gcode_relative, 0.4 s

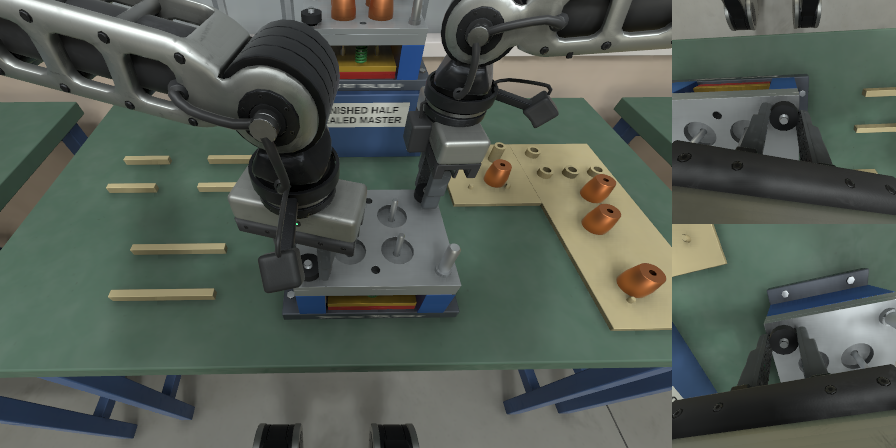R 416 -126 112, 0 0 -100, -100 -4 0, 30. L 298 32 111, 0 0 -100, 26 97 0, 31. Base. Head 0 52. Camera 115 0 419, 62 0 -79, 0 -100 0

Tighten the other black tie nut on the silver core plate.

T1 G91 G1 X0.0 Y0.0 Z0.0 A-0.1 B0.0 C-0.2 S42.8
T2 G91 G1 X0.0 Y0.0 Z0.0 A0.0 B0.0 C-0.1 S42.7
